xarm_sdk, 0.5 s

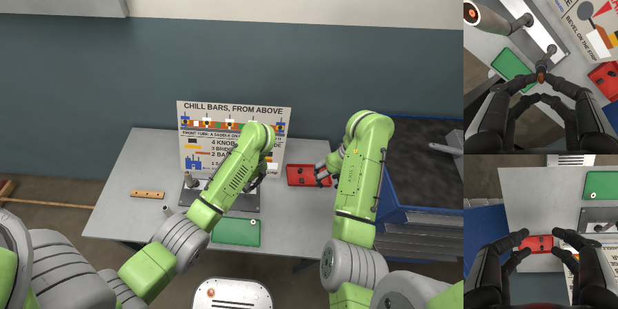R 464 -284 1042, 0 0 -100, -1 100 0, 35, tips 18 -26 146, 18 26 146, -18 26 146, -18 -25 146. L 464 -30 983, 0 0 -100, 72 -70 0, 9, tips 19 13 146, 18 -12 146, -18 -6 143, -18 6 143. Base. Head 5 55. Camera 105 5 1667, 57 5 -82, 9 -100 0
right.set_servo_cartesian([463.6, -283.6, 1041.6, 179.8, 0.1, -179.6])
right.set_gripper_position(239)
right.move_thumb(18.3, -25.5, 146.0)
right.move_index(18.4, 26.0, 146.2)
right.move_middle(-18.4, 25.8, 146.5)
right.move_ring(-18.4, -25.1, 146.2)
left.set_servo_cartesian([463.8, -30.3, 983.1, 179.9, 0.0, 45.7])
left.set_gripper_position(61)
left.move_thumb(18.7, 12.9, 145.7)
left.move_index(18.4, -12.2, 145.6)
left.move_middle(-18.4, -6.3, 143.3)
left.move_ring(-18.4, 6.1, 143.3)
base.move(0.0, 0.0, 0.0)
head.move(4.9, 54.9)

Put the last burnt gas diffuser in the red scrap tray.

right.set_servo_cartesian([463.7, -283.6, 1041.6, 179.8, 0.1, -179.6])
right.set_gripper_position(240)
right.move_thumb(18.3, -25.6, 146.0)
right.move_index(18.4, 25.8, 145.9)
right.move_middle(-18.4, 25.9, 146.4)
right.move_ring(-18.4, -25.3, 146.2)
left.set_servo_cartesian([469.5, -34.6, 983.5, 180.1, 0.0, 67.7])
left.set_gripper_position(0)
left.move_thumb(18.8, 5.9, 143.1)
left.move_index(18.4, 0.2, 140.3)
left.move_middle(-18.4, -1.5, 141.0)
left.move_ring(-18.4, 1.3, 141.0)
base.move(0.1, 0.0, 0.0)
head.move(5.0, 54.9)
